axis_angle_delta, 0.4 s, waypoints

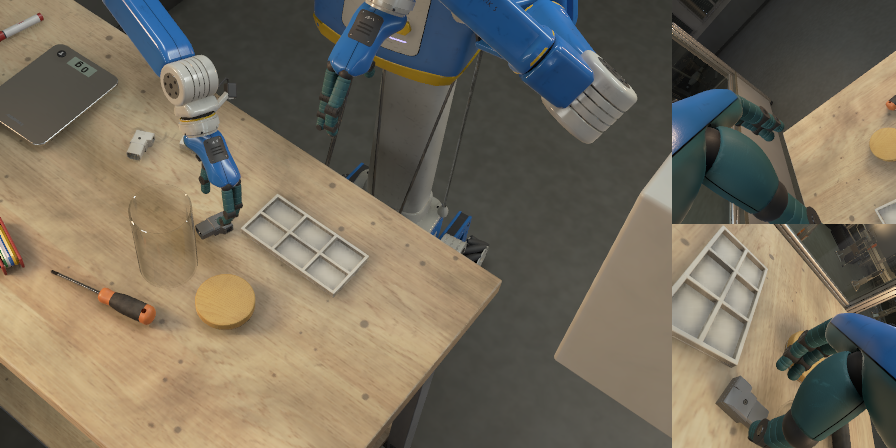R 518 -93 975, 15 -8 -99, 44 90 0, 56, tips 15 11 124, 21 82 125, 4 83 125. L 495 124 1349, 0 0 -100, -100 0 0, 96, tips 15 12 123, 21 -106 124, 4 -106 125. Camera 1296 510 2305, -52 -25 -82, -51 86 6

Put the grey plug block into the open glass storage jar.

right position: 0.1 0.0 -0.5; rotation: 0.53 -0.43 0.73 0.7; gripper: 5.6; thumb: 0.0 -0.1 0.0; index: 0.0 0.0 0.0; middle: 0.0 0.0 0.0
left position: 0.0 0.0 0.0
